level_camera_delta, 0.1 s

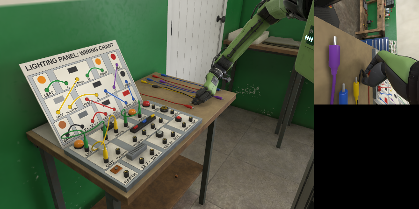R 179 499 978, -71 70 1, -1 -1 -100, 5, tips 14 33 124, 15 63 126, 6 44 74, -10 40 66. Camera 1332, 0 47 88, 100 -1 0

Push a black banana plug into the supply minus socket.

R500501501500500500495t501505500i501494500m500500499r500500499
